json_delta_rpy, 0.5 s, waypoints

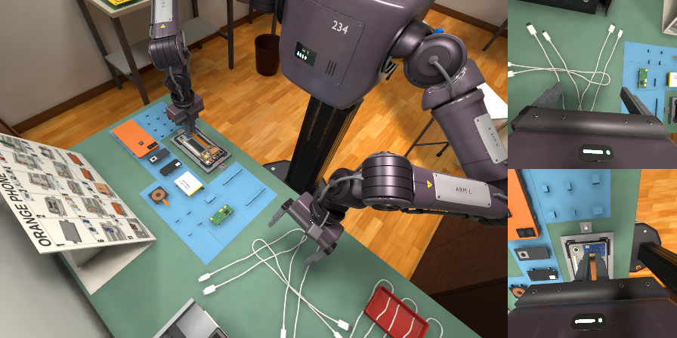R 364 -280 46, 1 0 -100, -100 -1 -1, 11. L 451 223 126, 40 -15 -91, -3 -99 15, 110. Base. Camera 676 269 719, -43 -35 -83, -69 72 6

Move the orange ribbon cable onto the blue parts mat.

{"right": {"position": {"x": 53.1, "y": -123.7, "z": 6.8}, "rotation": {"roll": -0.1, "pitch": 0.2, "yaw": -0.2}, "grip": 0.00}, "left": {"position": {"x": 0.1, "y": -0.4, "z": 0.0}}, "base": {"forward": 0.0, "left": -0.1, "turn_left": 0.0}}
